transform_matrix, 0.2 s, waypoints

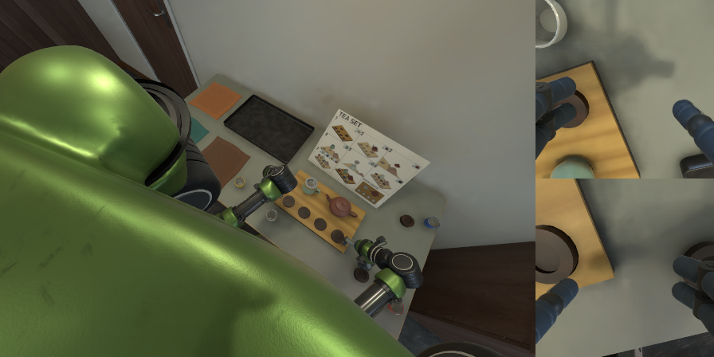R 324 -221 74, 0 1 -100, -23 -97 -1, 76, tips 0 -47 145, 12 46 146, -12 46 146. L 340 212 107, -1 -1 -100, 40 92 -1, 78, tips 0 48 145, 12 -47 147, -12 -47 147. Base. Head 37 65. Camera 79 37 893, 33 25 -91, 61 -80 0
right matrix: 0.972 -0.233 0.005 0.324 -0.233 -0.972 0.007 -0.221 0.003 -0.008 -1.000 0.074; gripper: 0.076; thumb: 0.000 -0.047 0.145; index: 0.012 0.046 0.146; middle: -0.012 0.046 0.146
left matrix: -0.916 0.402 -0.008 0.340 0.402 0.916 -0.008 0.212 0.004 -0.011 -1.000 0.107; gripper: 0.078; thumb: 0.000 0.048 0.145; index: 0.012 -0.047 0.147; middle: -0.012 -0.047 0.147
base: 0.000 0.000 0.000
head: 0.651 1.140

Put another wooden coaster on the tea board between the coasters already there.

right matrix: 0.958 -0.288 0.002 0.315 -0.288 -0.958 0.002 -0.240 0.002 -0.002 -1.000 0.074; gripper: 0.077; thumb: 0.000 -0.048 0.145
left matrix: -0.927 0.376 -0.006 0.330 0.376 0.927 0.003 0.244 0.006 0.001 -1.000 0.109; gripper: 0.079
